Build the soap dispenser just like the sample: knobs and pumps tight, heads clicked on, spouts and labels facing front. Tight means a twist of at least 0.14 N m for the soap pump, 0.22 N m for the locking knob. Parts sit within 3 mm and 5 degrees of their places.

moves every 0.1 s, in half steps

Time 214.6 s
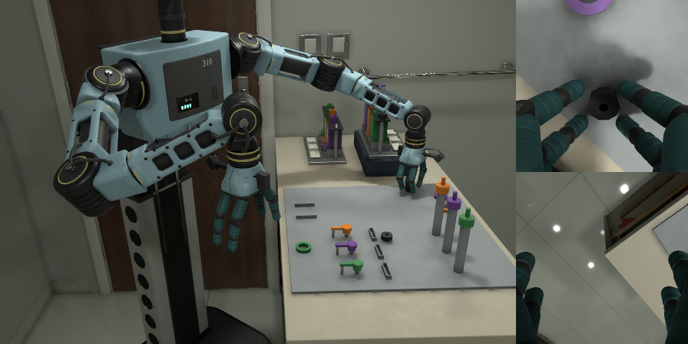C525 R490620441500600500563500578112t519434631i519566631m481566631r481434631e419594440 L614674582500600499436500423027t518521630i519478630m481479631r481521631e549590612

Lt500500501i500500501m500499501r500501501
hold
Lm500497501
Lt500501500r500501500
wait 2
Lt500495500i500506500m500506500r500495500
hold
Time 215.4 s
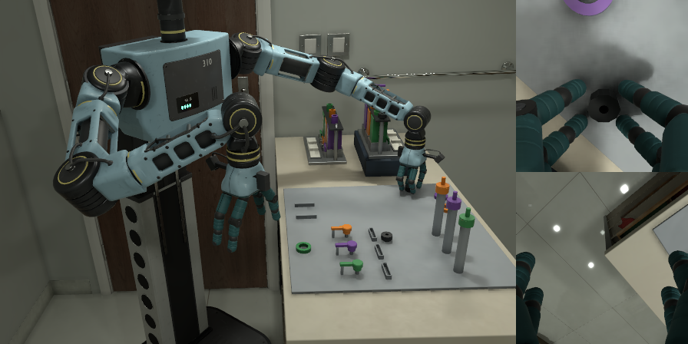C525 R490620441500600500563500578112t519434631i519566631m481566631r481434631e419594440 L614675581500600499436500423026t518521631i519479631m481479631r481521631e549590611

Lt500495500i500506500r500495500
Lt500495500i500506500m500506500r500495500
Lt500495500i500506500m500506500r500495500
Lt500495500i500506500m500506500r500495500
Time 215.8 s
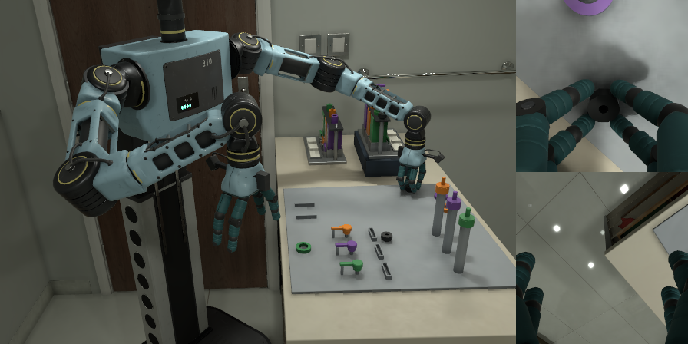C525 R490620441500600500563500578112t519434631i519566631m481566631r481434631e419594440 L614675581500600499436500423013t518515631i519486631m481485631r481515631e549590611

Lt500495500i500506500m500506500r500495500
Lt500495500i500506500m500506500r500495500
Lt500498499i500504498m500505498r500496498
Lt500495497i500510495m500510495r500490495
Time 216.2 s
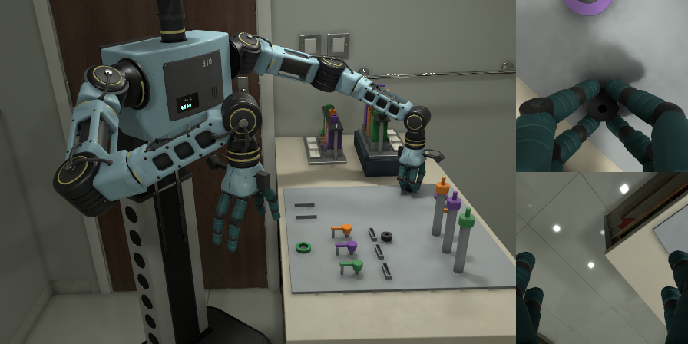C525 R490620441500600500563500578112t519434631i519566631m481566631r481434631e419594440 L614675581500600499436500423003t519510632i519491632m481491632r481511632e549590611

Lt500491495i500515492m500515492r500485492
hold
Lt500491496m500513493r500488495
Li500511494m500513494r500489495
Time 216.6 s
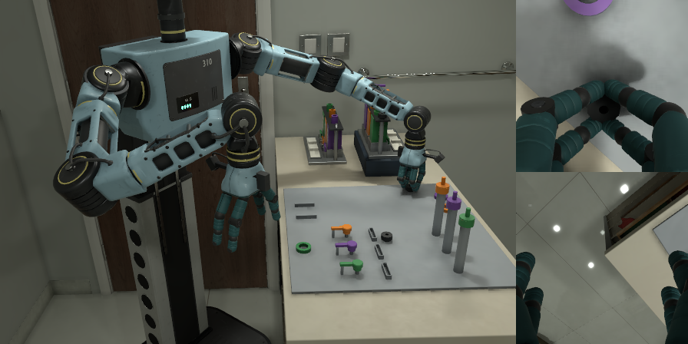C525 R490620441500600500563500578112t519434631i519566631m481566631r481434631e419594440 L614675581500600499436500423000t519508630i519495629m481494630r481507629e549590611

L496496500
L496484500
L494470500
L488450497500496500500
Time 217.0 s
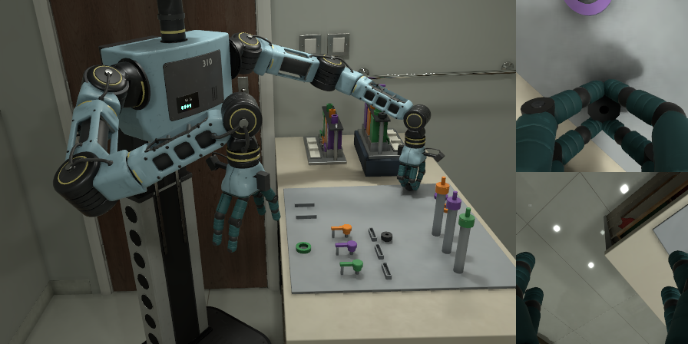C525 R490620441500600500563500578112t519434631i519566631m481566631r481434631e419594440 L614674581500600500436500423000t520508630i519495629m481495630r481507629e549589613

L478432500500492500500
L463414500500484500500
L448404505500476500500
L434400510500468500500
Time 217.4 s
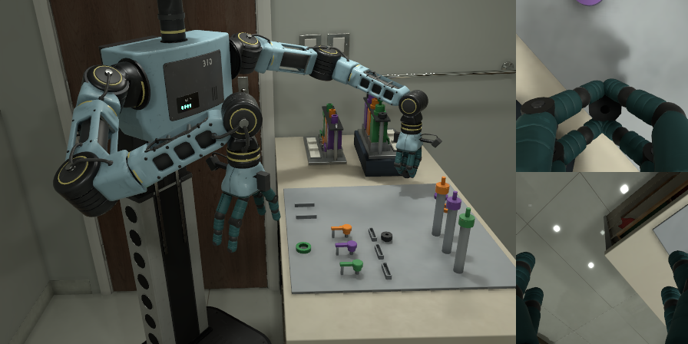C525 R490620441500600500563500578112t519434631i519566631m481566631r481434631e419594440 L610662581501600500441500420000t520508629i519496629m481497629r481504628e547583623

L421404516499462502500
L412414527499460502500
L406424536499458502500
L405432544501456503500i500511494
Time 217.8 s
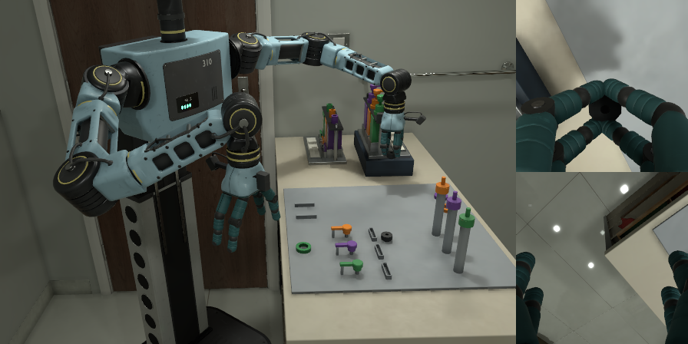C525 R490620441500600500563500578112t519434631i519566631m481566631r481434631e420594440 L596645585502600500462501408000t520507629i519496629m481497629r481504628e540574637

L405438550500456504500
L407442555500456504500
L410444559499454504500
L420454561499454502500e424464556
